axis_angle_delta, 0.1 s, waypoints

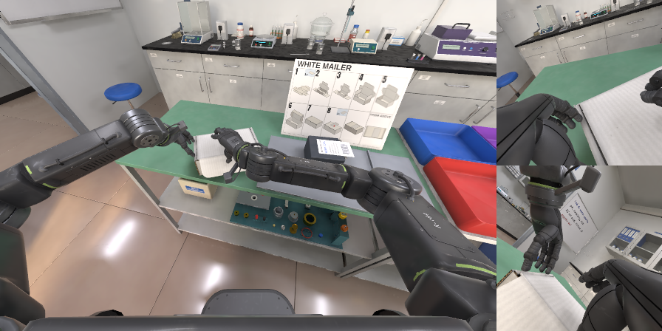R 541 90 901, 51 37 -78, 62 47 63, 81, tips 13 -9 103, 18 88 105, 3 89 105, -11 90 102, -24 88 85. L 564 198 885, 10 -37 -92, -96 -27 1, 62, tips 14 -2 104, 19 -78 106, 4 -76 105, -11 -77 102, -23 -77 91. Base. Head 0 48. Camera 128 0 1273, 67 0 -74, 0 -100 0

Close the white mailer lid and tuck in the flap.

right position: -1.8 0.3 1.0; rotation: 0.66 -0.75 0.08 0.2; thumb: 0.0 0.4 0.1; index: 0.0 0.1 -0.1; middle: 0.0 0.0 0.0; little: 0.0 0.0 0.0
left position: 0.1 -0.1 -1.1; rotation: 0.65 0.76 0.04 1.1; gripper: 6.0; thumb: -0.2 -0.1 0.0; index: -0.1 0.2 0.0; middle: 0.0 0.0 0.0; ring: 0.0 0.0 0.0; little: 0.0 -0.1 0.0
base: 0.0 -0.1 0.0
head: -0.1 0.0
